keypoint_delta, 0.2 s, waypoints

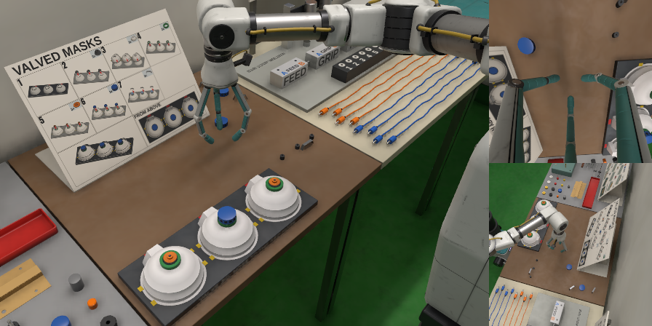R -54 651 832, 0 100 -3, 20 -3 -98, 52, tips 0 -32 200, 28 16 199, -28 16 199. Base. Camera 719, 0 67 74, 100 0 0

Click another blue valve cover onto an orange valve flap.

R497509564498499510499503501t500501500i500500500m500500500 B500500500
